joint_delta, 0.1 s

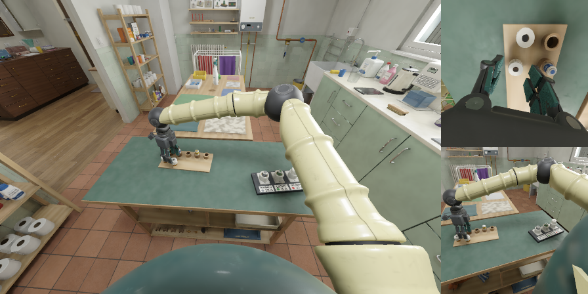R joints 101 -2 74 86 -77 -75 15, 656 298 83, 0 0 -100, 94 -34 0, 52. Torso joints 640. Camera 133 5 645, 73 5 -68, 6 -100 0

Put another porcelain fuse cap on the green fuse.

R499500498500499502500500
